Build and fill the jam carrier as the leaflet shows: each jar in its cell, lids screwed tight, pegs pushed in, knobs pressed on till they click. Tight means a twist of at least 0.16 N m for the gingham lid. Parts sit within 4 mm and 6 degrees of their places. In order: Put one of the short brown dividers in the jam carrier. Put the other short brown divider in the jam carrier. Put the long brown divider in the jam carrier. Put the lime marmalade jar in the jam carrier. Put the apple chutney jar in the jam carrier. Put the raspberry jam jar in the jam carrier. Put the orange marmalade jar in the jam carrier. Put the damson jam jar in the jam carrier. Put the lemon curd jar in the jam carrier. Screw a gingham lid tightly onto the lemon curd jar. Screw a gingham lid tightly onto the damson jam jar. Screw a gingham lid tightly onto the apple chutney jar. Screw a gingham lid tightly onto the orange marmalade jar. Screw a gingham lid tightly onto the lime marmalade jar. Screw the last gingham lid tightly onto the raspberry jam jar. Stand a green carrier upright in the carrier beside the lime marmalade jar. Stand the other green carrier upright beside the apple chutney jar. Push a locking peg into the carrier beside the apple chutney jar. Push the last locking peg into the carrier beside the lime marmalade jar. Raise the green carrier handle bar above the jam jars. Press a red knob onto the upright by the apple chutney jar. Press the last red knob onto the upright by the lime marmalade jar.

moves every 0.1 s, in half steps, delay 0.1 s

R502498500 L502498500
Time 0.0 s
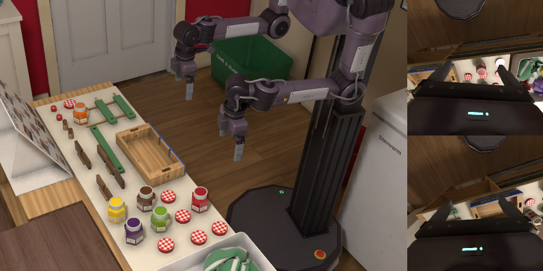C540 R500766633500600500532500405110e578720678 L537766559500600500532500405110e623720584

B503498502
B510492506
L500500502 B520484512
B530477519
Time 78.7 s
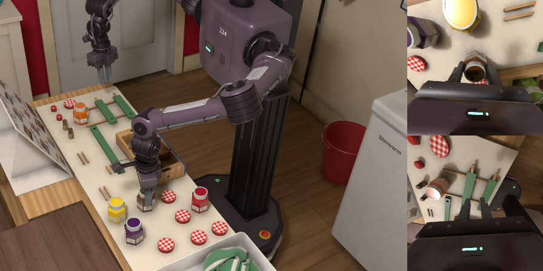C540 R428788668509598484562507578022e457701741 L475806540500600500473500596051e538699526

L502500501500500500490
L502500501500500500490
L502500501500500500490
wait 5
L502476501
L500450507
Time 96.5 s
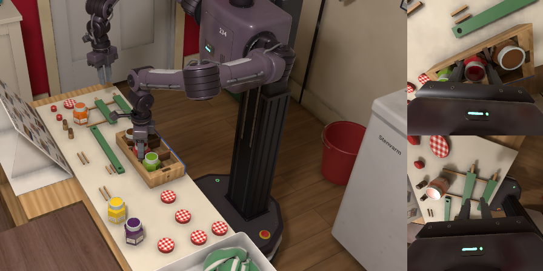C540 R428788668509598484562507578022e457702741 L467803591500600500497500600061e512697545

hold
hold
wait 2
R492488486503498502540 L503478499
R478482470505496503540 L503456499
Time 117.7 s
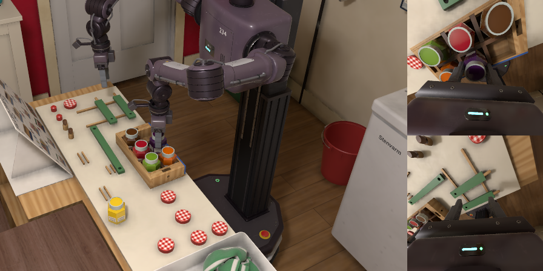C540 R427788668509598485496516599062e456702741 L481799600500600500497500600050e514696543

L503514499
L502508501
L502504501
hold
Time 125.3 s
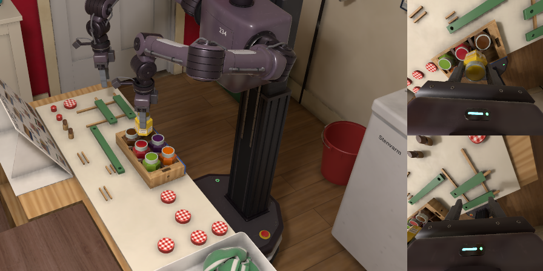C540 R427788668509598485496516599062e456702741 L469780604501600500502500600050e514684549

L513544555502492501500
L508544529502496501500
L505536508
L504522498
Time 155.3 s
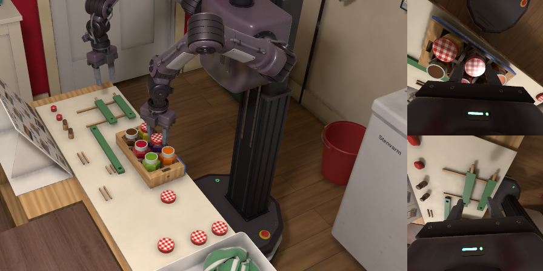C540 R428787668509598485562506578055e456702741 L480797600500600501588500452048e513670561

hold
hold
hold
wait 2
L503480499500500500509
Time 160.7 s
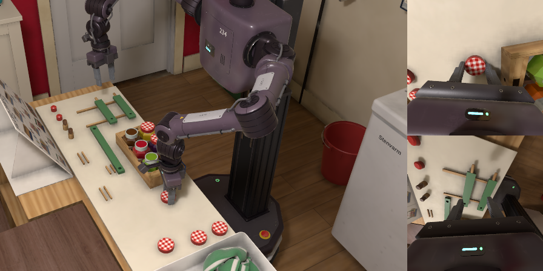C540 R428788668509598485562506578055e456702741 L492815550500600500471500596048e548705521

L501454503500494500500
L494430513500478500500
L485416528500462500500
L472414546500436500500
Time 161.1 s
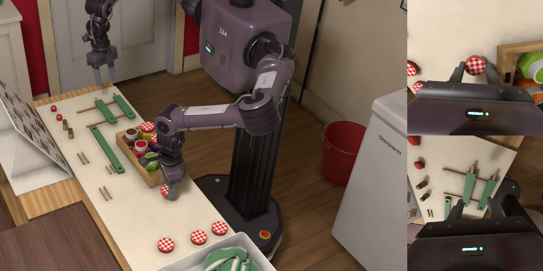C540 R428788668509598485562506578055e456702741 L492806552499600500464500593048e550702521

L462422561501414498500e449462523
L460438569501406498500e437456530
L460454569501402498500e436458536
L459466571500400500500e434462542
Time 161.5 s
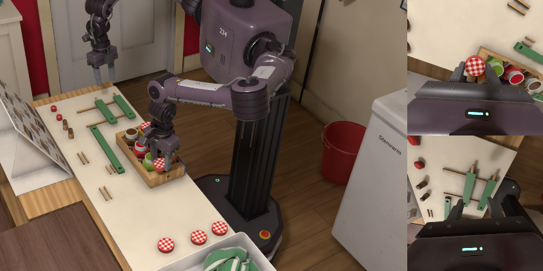C540 R428788668509598485562506578055e456702741 L484789564500600499418500557048e541694525

L459472571500398500500e435472545
L459478571502398501500e439482547
L458484568502398501500e438490551
L457490570500398500500e439494554
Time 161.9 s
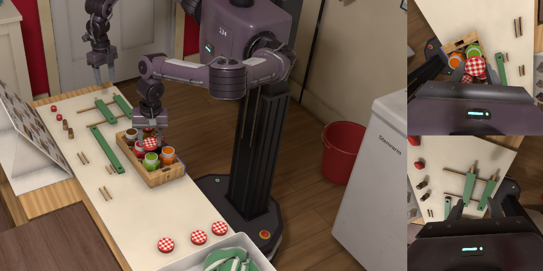C540 R428788668509598485562506578055e456702741 L474783580500600500401500483048e527687535

L459496571500398500500e441496558
L459502571502398501500e445510555
L460508569502400501500e448512558
L466518559500412500500e453520553
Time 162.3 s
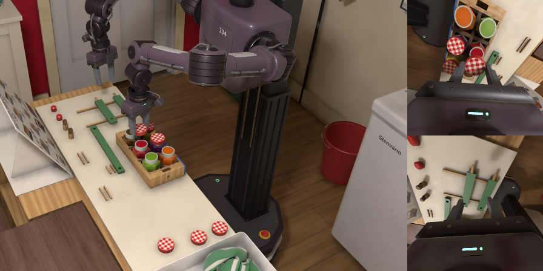C540 R428788668509598485562506578055e456702741 L464782596501600500442500419048e514687548

L474524547500432500500e462530543
L484526526502460501500
L496526510501484503500
L502520501
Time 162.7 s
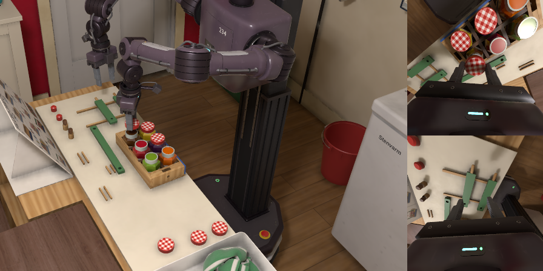C540 R427788669510598485562506578055e456702741 L457787606501600500490500401048e506692556

L503510499500498500500
L503504499
hold
hold
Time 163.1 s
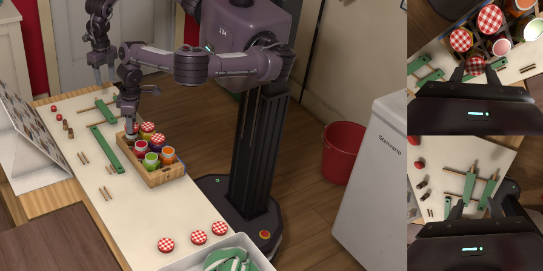C540 R428788668509598485562506578055e456702741 L457791607501600500492500400048e505694557

hold
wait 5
L503506499
L503512499
L501516498
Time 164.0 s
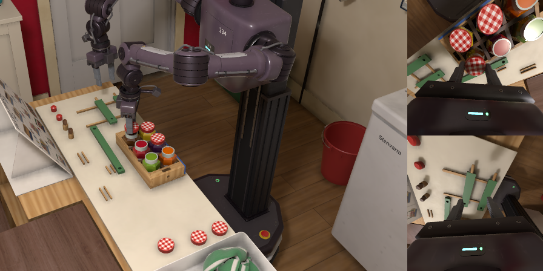C540 R428788668509598485562506578055e456702741 L457792607501600500492500400048e505695557

L501516498
L503514499
L503510499
L503506499
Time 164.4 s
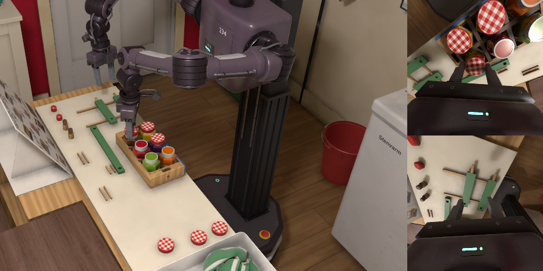C540 R428788668509598485562506578055e456702741 L457795606501600500492500400048e504697557

L503504499499506502500
L503502499499528502500
L503502499500554500500e497482512
L503502499500582500500
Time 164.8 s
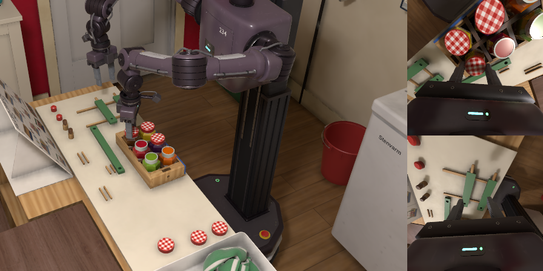C540 R428787668509598485562506578055e456702741 L457796606500600500483500401048e504697558

L503502499500602500500
L503502499500610500500e496472521
L503502499500612500500
L503502499500614500500e498466527
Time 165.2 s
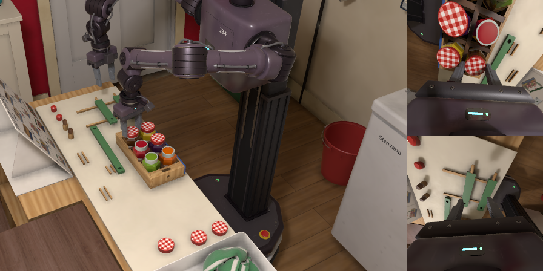C540 R428788668509598485562506578055e456702741 L457796607500600500423500437048e504690561

L503502499500614500500
L503502499500614500500e500466531
L504502498500614500500
L504502498499614502500e498486518
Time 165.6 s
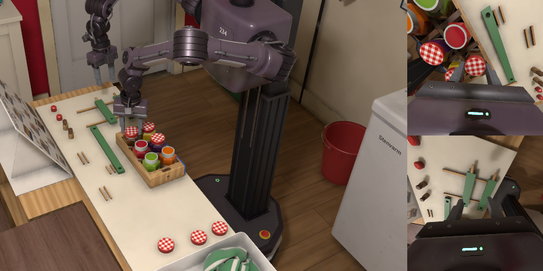C540 R428788668509598485562506578055e456702741 L457796607500600500402500518048e504682566

L504502498499614502500e498500503
L501502498500614500500e498506499
L501502498500614500500e498504503
L501502498500614500500e498504503
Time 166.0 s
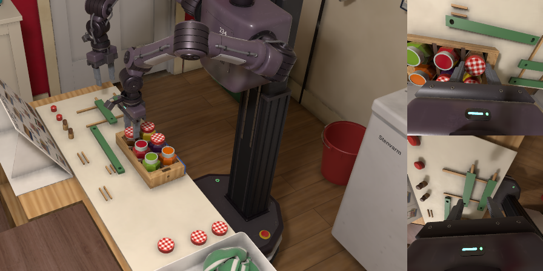C540 R428788668509598485562506578055e456702741 L458796607500600500451500587048e504680568

L501502498499614502500e497504501
L501502498499614502500e498504499
L501502498500614500500e498502503
L501502498500614500500e498502503
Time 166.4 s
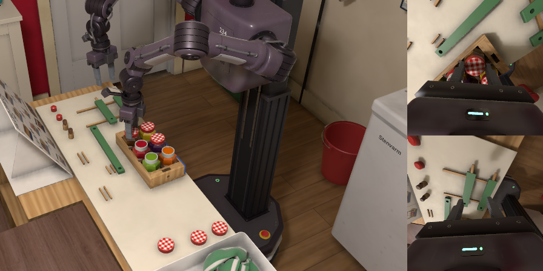C540 R428787668509598485562506578055e456702741 L458796606500600499535501594048e504680568

L500502500500614500500e497506501
L500502500500612500500e497508498
L502502501502608501500e497508498
L502502501502600501500e498502503
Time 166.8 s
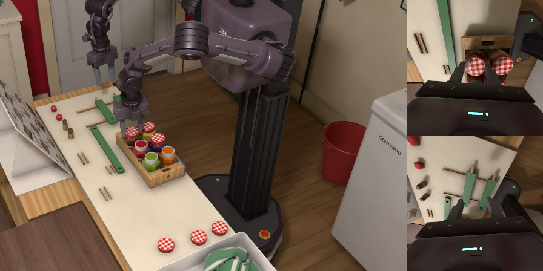C540 R428787668509598485562506578055e456702741 L457796606500600500594500534048e504680568

L501502498499590502500e498500508
L498502499499572502500e496506502
L500502500499554502500
L500502500502542501500
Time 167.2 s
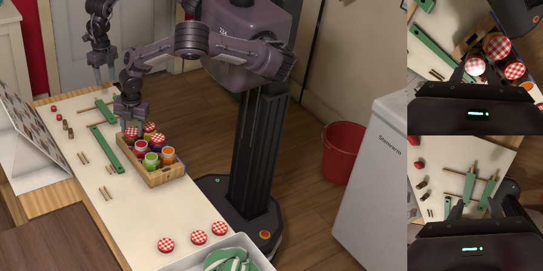C540 R428787668509598485562506578055e456702741 L458797606500600500595500469048e504680568

L500500500502534501500
L500500500500520500500
hold
hold
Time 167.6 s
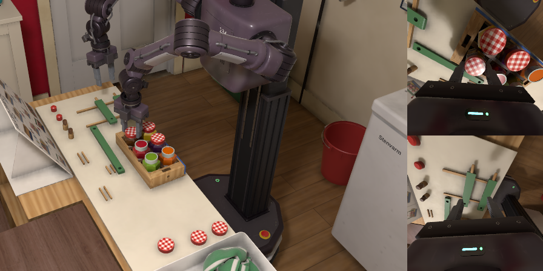C540 R428788668509598485562506578055e456702741 L457797606500600500586500449048e504679569

L500500500499480502500
L500500500499462502514
L501500498500472500507
hold
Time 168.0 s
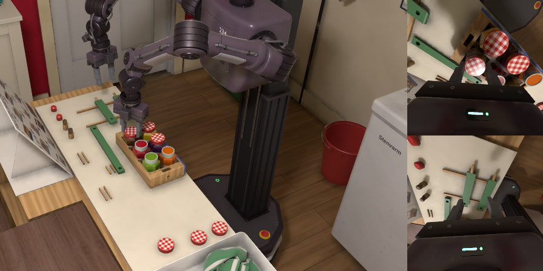C540 R428788668509598485562506578055e456702741 L457797606500600500592500461048e504680568

hold
hold
hold
hold
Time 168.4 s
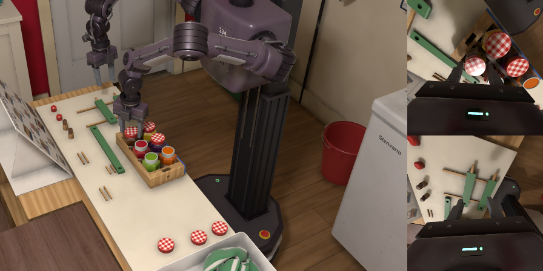C540 R428788668509598485562506578055e456702741 L457797606500600500594500465055e504681568

hold
L503482499502500501509
L505466496502496501500
L515466479500482500500
L529476459498466499500
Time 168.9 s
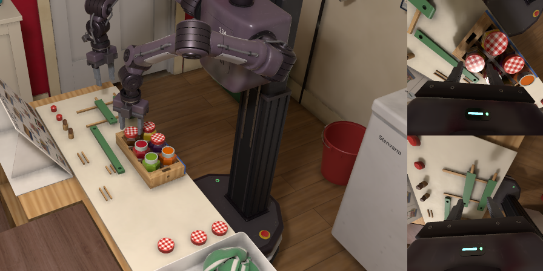C540 R428788668509598485562506578055e456702741 L458792605500600501595501468055e506678567

L542484434500442500500
L554490411500422500500
L562496399500412500500
L565502397500410500500
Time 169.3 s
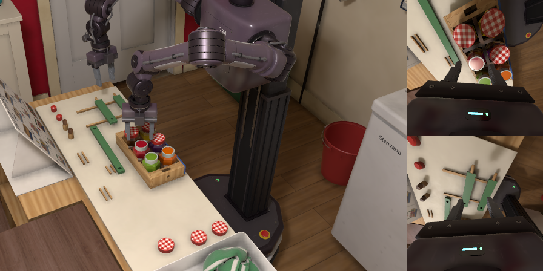C540 R428788668510598485562506578055e456702741 L467789589499600500599501516064e515677553

L567506398500408500500
L567508398500408500500e587536419
L565510397501408498500e593544425
L564512396501408498500e598552436
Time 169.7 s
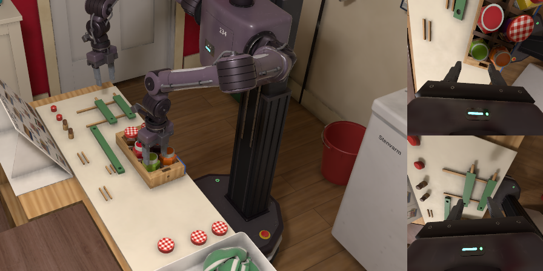C540 R428788668510598485562506578055e456702741 L482791566499600501564500577064e533682533

L565514394498408499500
L565516397498408499500
L564516399500408500500e597546472
L565520397500408500500
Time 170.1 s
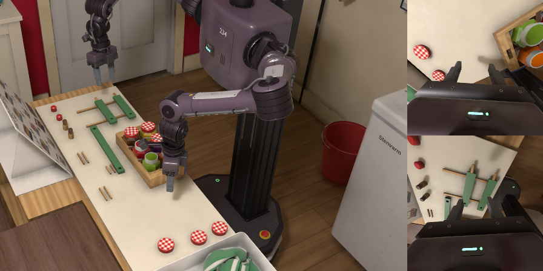C540 R428787668509598485562506578055e456702741 L496794543499600501498499600064e556691521

L565522397498410499500
L563524400498412499500
L557526411500418500500
L548526422500430500500
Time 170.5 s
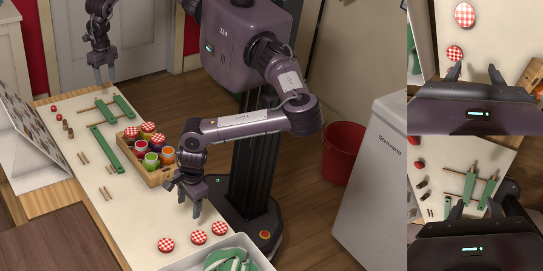C540 R428787668509598485562506578055e456702741 L510800521500600500434499575064e576700519

L534522444498450499500
L523518467498470499500
L510512483500484500500
L504508493
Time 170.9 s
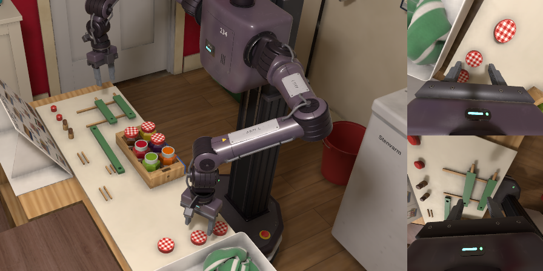C540 R428787668509598485562506578055e456702741 L517805510500600500412500548064e583704520

hold
L502500501497500501500
hold
L501498503500500500500
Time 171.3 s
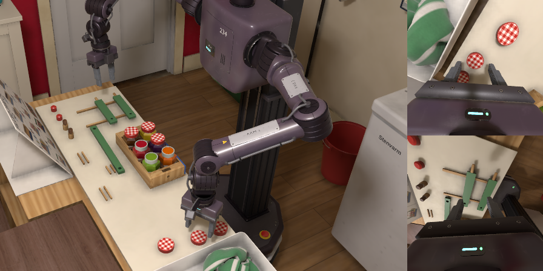C540 R428787668509598485562506578055e456702741 L517806509500600500412500547064e583704520

L501498503
hold
hold
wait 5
L502518504
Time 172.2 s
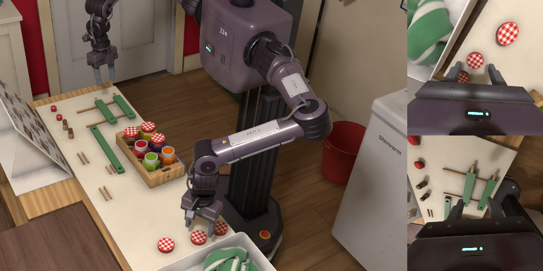C540 R428787668509598485562506578055e456702741 L517806509500600500412500547064e583704520

L504536505e490520496
L504540505e490524496
L503534502e487516499
L500522500
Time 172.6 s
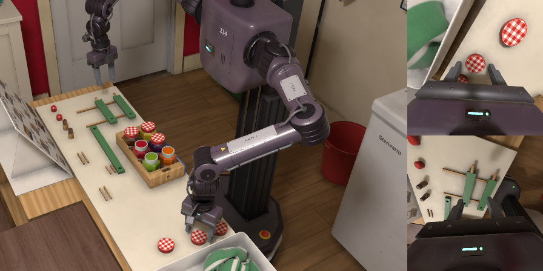C540 R428787668509598485562506578055e456702741 L517813510500600500412500547064e582708519

L502510501
hold
hold
L502500501500500500460
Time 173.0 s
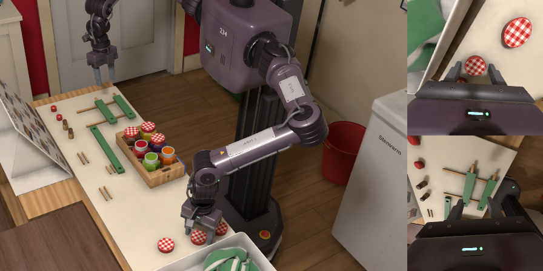C540 R428787668509598485562506578055e456702741 L517815510500600500412500547064e581709519

L500500500500500500460
L502498501500500500460
L501498503
L502498501500500500460
L502500501500500500490
